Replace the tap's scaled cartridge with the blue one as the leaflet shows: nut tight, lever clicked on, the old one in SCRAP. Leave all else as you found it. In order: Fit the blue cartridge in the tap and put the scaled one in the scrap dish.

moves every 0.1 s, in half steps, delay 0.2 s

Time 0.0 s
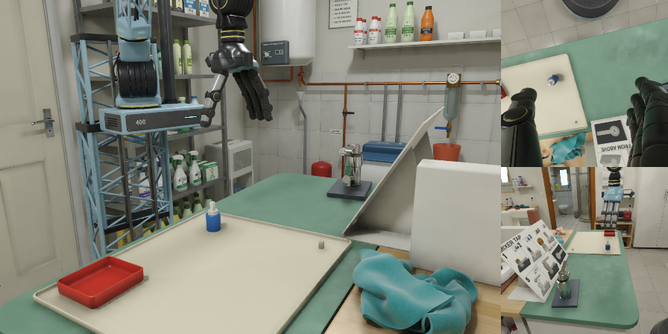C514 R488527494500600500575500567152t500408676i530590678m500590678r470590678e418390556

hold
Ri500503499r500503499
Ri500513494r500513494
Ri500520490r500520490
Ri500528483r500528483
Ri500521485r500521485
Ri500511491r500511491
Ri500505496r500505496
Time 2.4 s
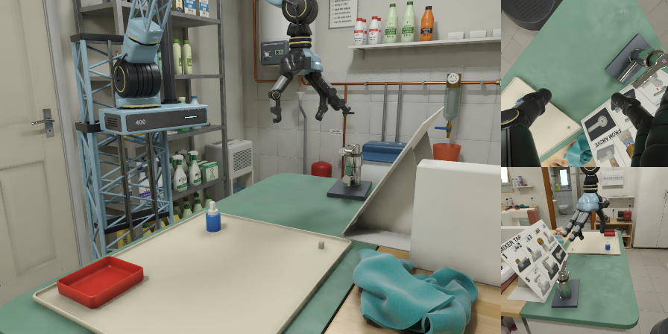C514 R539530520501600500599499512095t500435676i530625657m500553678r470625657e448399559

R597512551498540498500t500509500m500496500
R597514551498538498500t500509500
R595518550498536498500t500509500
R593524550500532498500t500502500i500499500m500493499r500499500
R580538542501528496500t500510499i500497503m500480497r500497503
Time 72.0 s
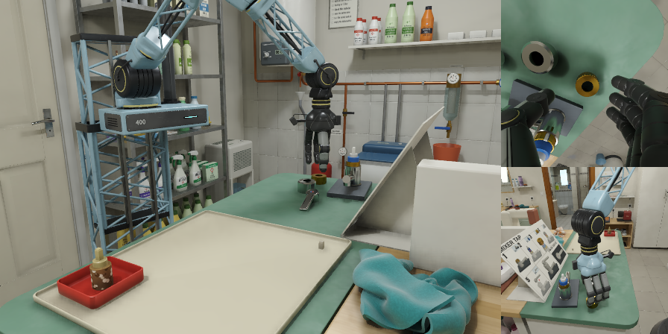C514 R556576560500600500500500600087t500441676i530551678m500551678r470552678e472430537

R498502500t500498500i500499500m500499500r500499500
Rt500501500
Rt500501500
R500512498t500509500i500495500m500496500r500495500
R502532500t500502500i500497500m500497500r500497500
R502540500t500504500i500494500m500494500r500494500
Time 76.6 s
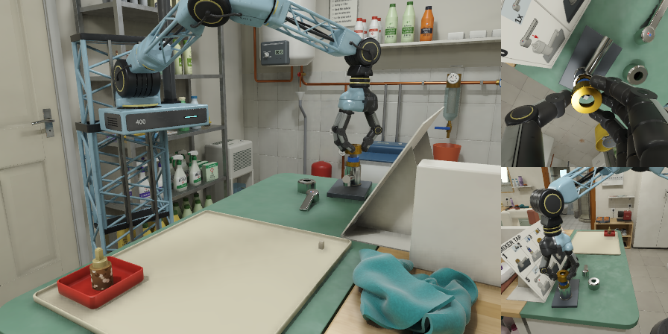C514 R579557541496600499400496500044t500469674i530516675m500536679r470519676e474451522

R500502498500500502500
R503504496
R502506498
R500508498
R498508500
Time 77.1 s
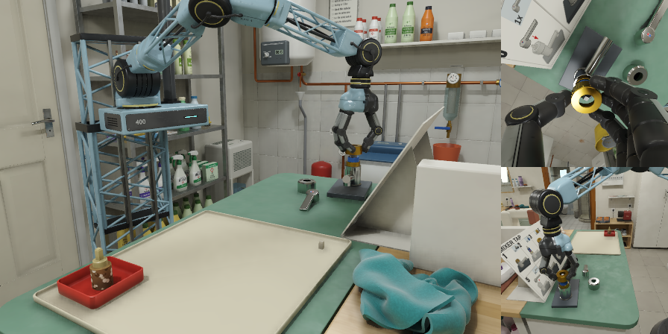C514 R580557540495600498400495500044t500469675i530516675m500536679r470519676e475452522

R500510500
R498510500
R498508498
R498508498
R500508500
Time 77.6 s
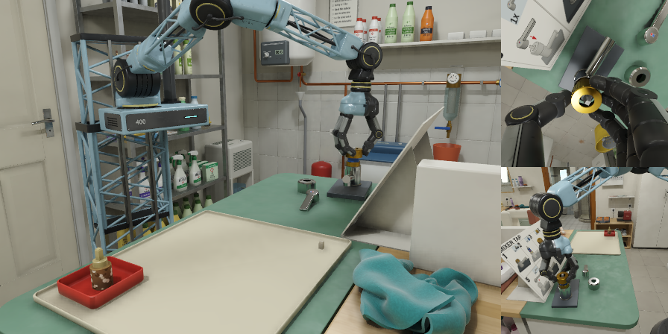C514 R580560540495600498400495500044t500469675i530516675m500536679r470519676e476453522

R500510502
R498508502
R498508500
R500508500
R500508500
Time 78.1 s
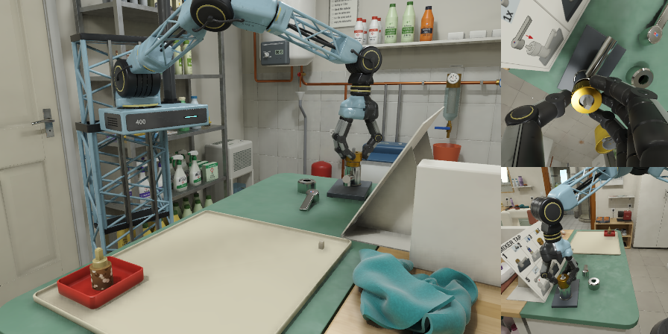C514 R580563540495600498400495500044t500469675i530516675m500536679r470519676e476454522

R500506498
R500498500t500521494r500492497
hold
hold
hold
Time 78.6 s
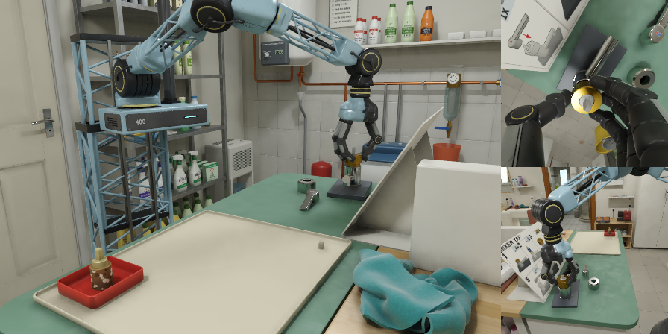C514 R580564540495600499400495500044t500469675i530516675m500536679r470519676e476455522

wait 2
R498500498500512498500
R498502498501526496500t500517495i500499500m500480495r500495498
R498502498501552494500t500514497i500500501m500481496r500496499
R498502498499574494500t500511497i500501500m500482496r500498499
R498502500499584496500t500510498i500502501m500483497
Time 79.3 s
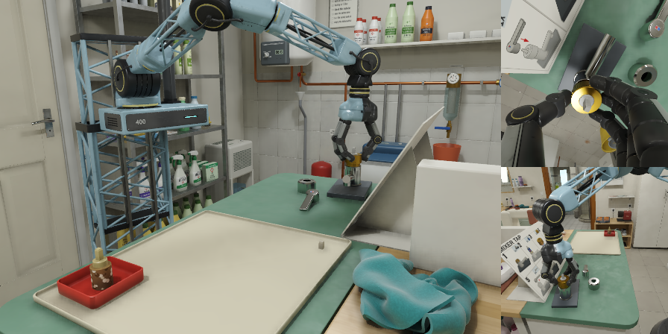C514 R580564540497600499401498514044t500469675i530516675m500536679r470519676e475452522

R498502500500588498500t500509498m500484497r500499500e501476516
R500504498500588498500t500508498i500503501e503480519
R498504498498588498500t500507498m500486497r500501500e506478523
R498502500498588500500t500506498e508476526
R498502498500588500500i500502501m500484496e509474528
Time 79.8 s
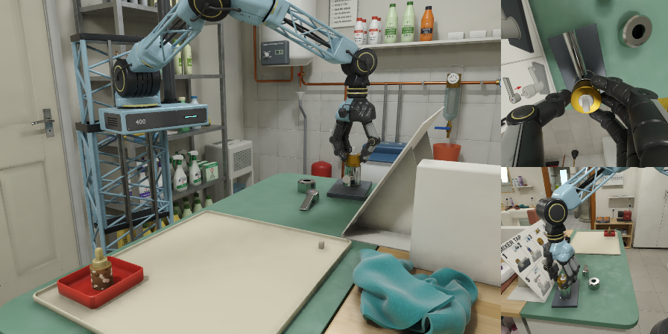C514 R579564540500600500440500580045t500468676i530519676m500536679r470520676e475445527

R500502498500590500500t500508498i500501501m500482496r500499500e511474530
R498502500500592500500t500510498i500499500m500481496r500498500e511476532
R498502500500592500500t500511497m500481495e511476532
R498502498498592500500i500498499m500481495r500498499e511478532
R498502498498592500500t500511498m500483497r500498500
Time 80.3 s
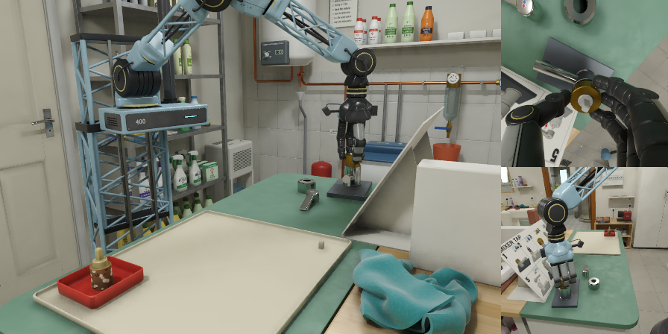C514 R579564540500600500521500598044t500467676i530520677m500535678r470520676e478438535

R498502500500592500500
R498502500500592500500t500510498m500482496r500499500
R500502500500592500500t500509498i500501501m500485497
R500502500500592500500t500508498m500486497r500500499
R500502500500594500500t500506499i500502501r500501500
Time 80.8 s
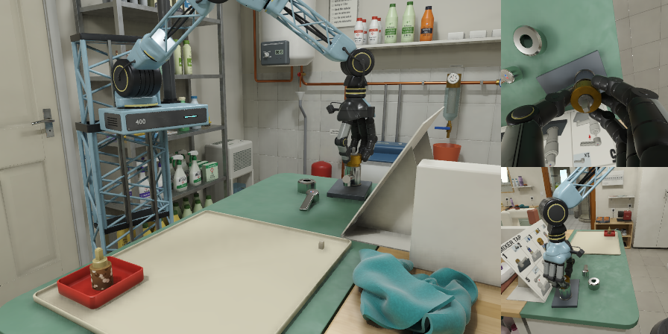C514 R579564540500600500588500548044t500467676i530519676m500535679r470519676e481433545

R500502502500596500500m500487497r500502500
R500502502500596500500t500506499
R500502502500596500500t500505499m500486497r500501501e514492537
R500504502500596502500t500506499m500485497e516494537
R502504500500596502500e518494539
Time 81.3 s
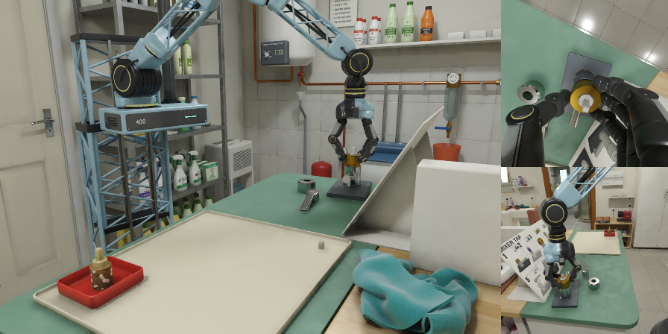C514 R579564540500600500592500462045t500467676i530521677m500535679r470521676e484429555

R502502500498594500500e515494541
R500504502498594500500m500488497
R500504502500596500500
R502504502500596500500t500506498i500501500
R502502502500596500500m500489498r500501500
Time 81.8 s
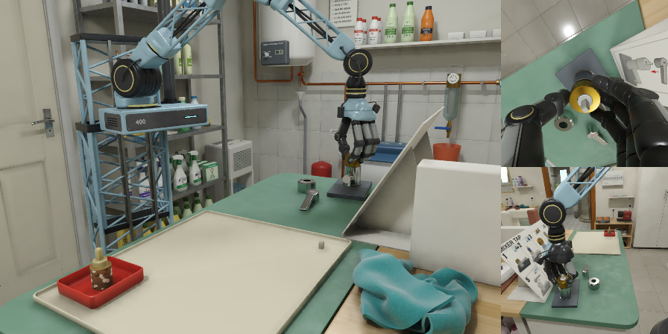C514 R579564541500600500528500404045t500466677i530521677m500534679r470521677e488427566

R502502502498596500500
R502502502498596500500t500509498i500499500m500486497r500499500
R502502500500596500500t500512497i500498499m500484496r500497499
R502502500500596500500t500513497i500497499
R502502500500596500500t500512497
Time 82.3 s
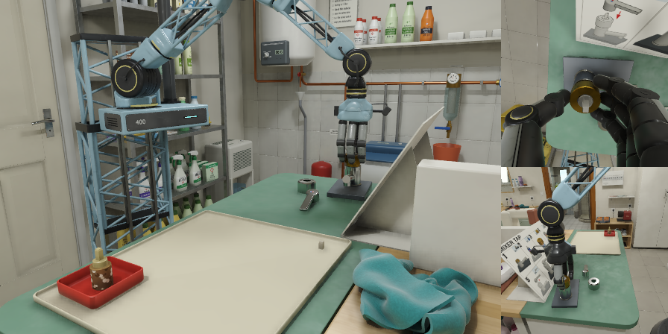C514 R579564541500600500442500419045t500466676i530521677m500534679r470521677e493428577

R500502498500594500500i500499500m500485497
R500502498500594500500t500510498m500486497e513508533
R500502498500594500500t500509498i500501500e513508533
R500502498498578500500t500508498m500486497r500499500e511508530
R500502500498556500500t500507498m500487497r500501500e508506524
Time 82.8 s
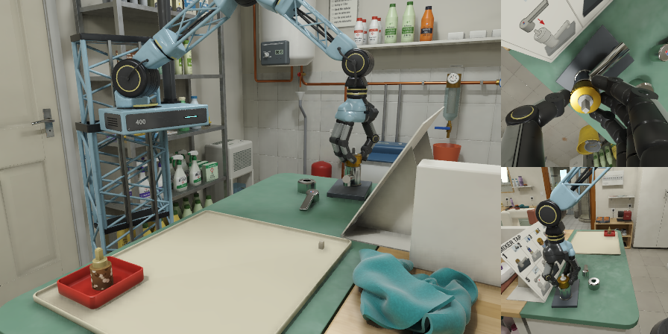C514 R579564540500600500400500494044t500467676i530519676m500534679r470520677e497430587

R500500500500544500500e507506517
R500500498500540500500m500485496
R500502498500540500500t500509498m500484496r500499500e514514535
R500502500500528498500t500510498i500499500m500483496e515516541
R500500500498512500500e508510524
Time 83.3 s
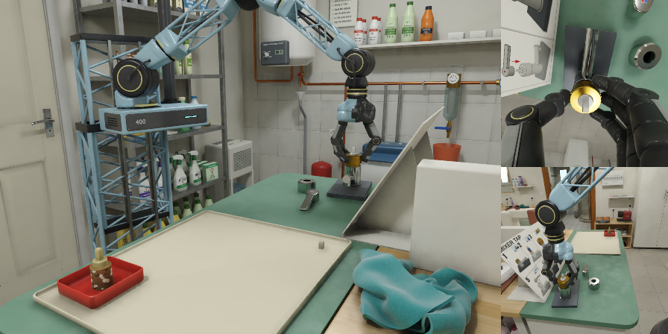C514 R579564540500600500410500543045t500467676i530520676m500535679r470520677e499432594

Rm500484497e503504507
Rt500509498m500486497
R500502500t500508498i500501500m500487497
R500502500500496498500t500503499m500494499
R500502498500492498500t500499500i500501500m500499500r500501500e503504507
